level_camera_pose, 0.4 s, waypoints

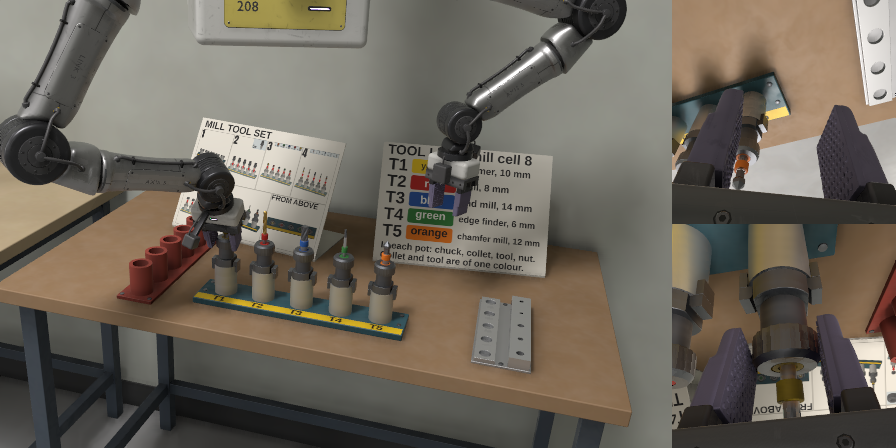R -197 596 1341, 9 91 40, -98 0 22, 41. L 262 497 1357, 0 100 0, 71 0 -70, 50. Base. Camera 736, 2 38 93, 100 -6 0
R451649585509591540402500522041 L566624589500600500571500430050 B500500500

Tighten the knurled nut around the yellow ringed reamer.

R452649585500591541400501498056
